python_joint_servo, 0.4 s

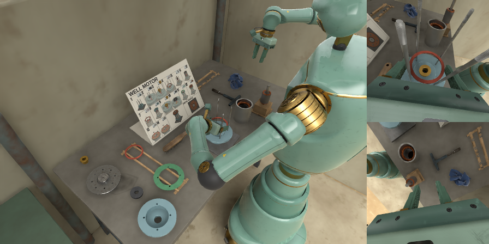R joints 91 72 -84 123 -117 102 -52, 386 -293 302, 6 16 -98, 95 -32 0, 40. L joints 40 49 -66 102 121 -52 122, 380 89 127, -3 -84 -54, -100 4 0, 90. Torso joints 409. Base. Camera 2 835 952, 44 -56 -70, -79 -61 -1
right.servo_j([1.595, 1.261, -1.458, 2.142, -2.038, 1.774, -0.916])
right.gripper.move(0.040)
left.servo_j([0.697, 0.858, -1.148, 1.787, 2.115, -0.905, 2.137])
left.gripper.move(0.090)
torso.move(0.409)
base.move(0.000, 0.000, 0.000)

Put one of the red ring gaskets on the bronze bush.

left.servo_j([0.650, 0.815, -1.146, 1.703, 2.121, -0.899, 2.050])
left.gripper.move(0.087)
